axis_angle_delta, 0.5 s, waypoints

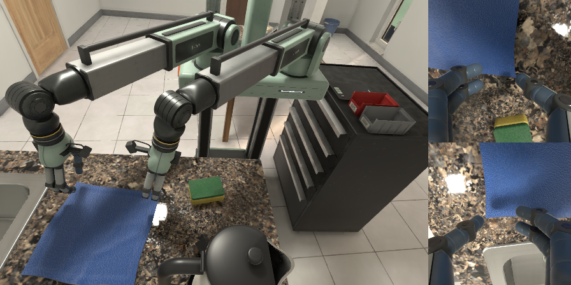R 576 -542 971, 0 0 -100, 99 -11 0, 41, tips 0 -29 146, 12 28 147, -12 28 147. L 594 -328 973, 8 -24 -97, -99 9 -10, 42, tips 0 29 145, 12 -29 146, -12 -29 146. Camera 974 -220 1503, -72 7 -69, 2 100 8

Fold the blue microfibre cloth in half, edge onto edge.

right position: 0.2 0.2 -4.6; rotation: -0.13 -0.42 0.90 0.2; gripper: 3.6; thumb: 0.0 0.2 0.0; index: 0.0 -0.2 0.0; middle: 0.0 -0.2 0.0
left position: 0.1 -1.2 -4.6; rotation: -0.90 -0.26 0.36 1.2; gripper: 3.7; thumb: 0.0 -0.4 -0.1; index: 0.0 0.4 0.0; middle: 0.0 0.4 0.0
